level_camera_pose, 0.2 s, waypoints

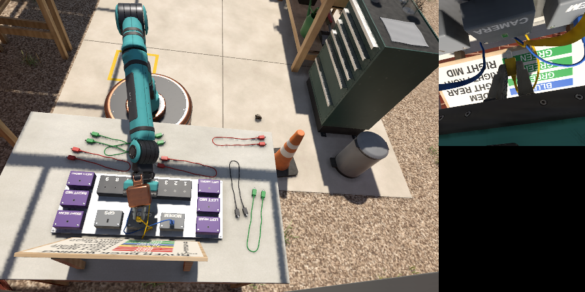R -146 942 270, -1 55 -84, 100 0 0, 16. Camera 1889, 12 85 52, 99 -14 0
R463735317499555416600500500016

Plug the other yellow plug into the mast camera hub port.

R463739317499555417600501500000
